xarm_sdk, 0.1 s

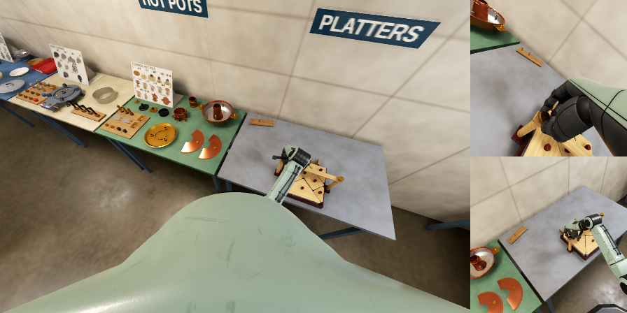R 569 -298 1000, 1 0 -100, 95 -30 1, 3, tips 17 44 148, 32 78 151, 7 56 143, -14 52 67. Base. Camera 97 -2 1792, 54 -1 -84, -1 -100 0
arm.set_servo_cartesian([568.6, -298.1, 1000.2, 179.6, 0.1, 72.5])
arm.set_gripper_position(25)
arm.move_thumb(17.4, 44.4, 148.1)
arm.move_index(32.1, 77.9, 151.1)
arm.move_middle(6.9, 56.0, 143.0)
arm.move_ring(-14.3, 52.0, 66.6)
base.move(0.0, 0.0, 0.0)

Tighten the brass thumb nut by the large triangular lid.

arm.set_servo_cartesian([571.0, -294.3, 997.7, 179.9, 0.0, 72.8])
arm.set_gripper_position(43)
arm.move_thumb(18.1, 43.7, 147.8)
arm.move_index(32.0, 79.6, 151.0)
arm.move_middle(6.8, 59.0, 144.0)
arm.move_ring(-14.3, 52.1, 66.5)
